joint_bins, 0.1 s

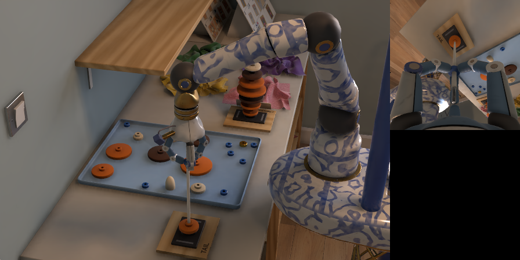R joints -80 26 -56 103 24 64 76, 407 255 249, 0 0 -100, 50 -87 0, 16, tips 0 -17 132, 14 6 131, -14 6 131. Torso joints 516. Base. Camera -33 1492 1184, 27 -80 -54, -95 -32 -1

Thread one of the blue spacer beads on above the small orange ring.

128 128 128 128 128 128 128 1 128 128 128 127 129 128 128 128 128 128 128 128 128
